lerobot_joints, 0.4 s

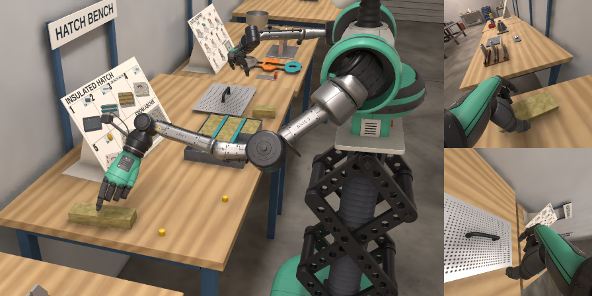R joints 40 69 -41 104 27 -86 54, 491 -474 137, -14 -35 -92, 85 -52 7, 44, tips 15 6 125, 15 87 125, 6 44 74, -10 40 66, -22 39 59. L joints 47 29 -27 63 -2 -85 111, 639 442 81, 41 4 -91, 10 -100 0, 48, tips 14 -4 125, 15 -90 126, 6 -44 74, -10 -40 66, -21 -39 60. Torso joints 306. Base. Camera 61 1415 831, 22 -85 -48, -96 -26 1
{"right_j1.pos": 39.5, "right_j2.pos": 69.4, "right_j3.pos": -41.4, "right_j4.pos": 104.4, "right_j5.pos": 27.4, "right_j6.pos": -85.8, "right_j7.pos": 53.7, "right_grip.pos": 46, "right_thumb_x.pos": 14.6, "right_thumb_y.pos": 6.1, "right_thumb_z.pos": 124.8, "right_index_x.pos": 14.7, "right_index_y.pos": 87.3, "right_index_z.pos": 125.5, "right_middle_x.pos": 6.0, "right_middle_y.pos": 43.7, "right_middle_z.pos": 73.9, "right_ring_x.pos": -9.9, "right_ring_y.pos": 40.4, "right_ring_z.pos": 65.9, "right_little_x.pos": -21.6, "right_little_y.pos": 39.1, "right_little_z.pos": 59.2, "left_j1.pos": 47.4, "left_j2.pos": 29.4, "left_j3.pos": -26.7, "left_j4.pos": 62.9, "left_j5.pos": -2.0, "left_j6.pos": -84.6, "left_j7.pos": 110.5, "left_grip.pos": 50, "left_thumb_x.pos": 14.4, "left_thumb_y.pos": -3.9, "left_thumb_z.pos": 124.5, "left_index_x.pos": 14.8, "left_index_y.pos": -90.1, "left_index_z.pos": 125.5, "left_middle_x.pos": 6.0, "left_middle_y.pos": -43.5, "left_middle_z.pos": 73.9, "left_ring_x.pos": -9.8, "left_ring_y.pos": -39.9, "left_ring_z.pos": 65.9, "left_little_x.pos": -21.4, "left_little_y.pos": -38.6, "left_little_z.pos": 59.9, "t1.pos": 305.7, "forward.pos": 0.0, "left.pos": 0.0, "turn_left.pos": 0.0}

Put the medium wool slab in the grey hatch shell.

{"right_j1.pos": 39.5, "right_j2.pos": 69.4, "right_j3.pos": -41.4, "right_j4.pos": 104.5, "right_j5.pos": 27.4, "right_j6.pos": -85.8, "right_j7.pos": 53.7, "right_grip.pos": 46, "right_thumb_x.pos": 14.6, "right_thumb_y.pos": 6.2, "right_thumb_z.pos": 124.8, "right_index_x.pos": 14.7, "right_index_y.pos": 87.7, "right_index_z.pos": 125.5, "right_middle_x.pos": 6.1, "right_middle_y.pos": 43.7, "right_middle_z.pos": 74.0, "right_ring_x.pos": -9.9, "right_ring_y.pos": 40.4, "right_ring_z.pos": 65.9, "right_little_x.pos": -21.4, "right_little_y.pos": 39.0, "right_little_z.pos": 59.3, "left_j1.pos": 47.9, "left_j2.pos": 27.1, "left_j3.pos": -27.6, "left_j4.pos": 56.5, "left_j5.pos": -3.7, "left_j6.pos": -79.6, "left_j7.pos": 112.3, "left_grip.pos": 50, "left_thumb_x.pos": 14.6, "left_thumb_y.pos": -3.7, "left_thumb_z.pos": 124.5, "left_index_x.pos": 14.8, "left_index_y.pos": -90.3, "left_index_z.pos": 125.5, "left_middle_x.pos": 6.0, "left_middle_y.pos": -43.5, "left_middle_z.pos": 74.0, "left_ring_x.pos": -9.8, "left_ring_y.pos": -39.8, "left_ring_z.pos": 65.8, "left_little_x.pos": -21.2, "left_little_y.pos": -38.6, "left_little_z.pos": 60.0, "t1.pos": 305.7, "forward.pos": 0.0, "left.pos": 0.0, "turn_left.pos": 0.0}
